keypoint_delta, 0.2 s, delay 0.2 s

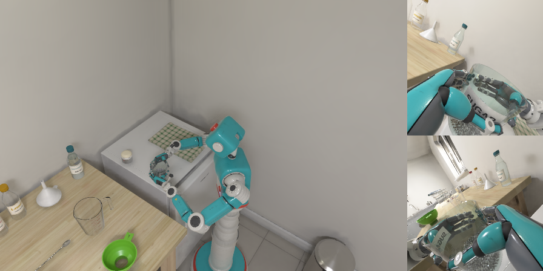R -169 1182 1091, 4 14 -99, -100 1 -4, 63, tips 9 -16 77, 14 71 82, 3 70 82, -8 69 80, -19 64 70. L -166 1184 1064, -5 4 100, 100 0 5, 63, tips 9 16 77, 13 -71 81, 3 -72 81, -9 -69 81, -19 -64 70. Camera 1322, 4 66 75, 100 -5 0

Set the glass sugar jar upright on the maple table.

R476493452507501504516501497t501508503i500494502m501497501r500497501l500500500 L484490455489501502498500497t501499500i501508503m500500500r500503500l500501501
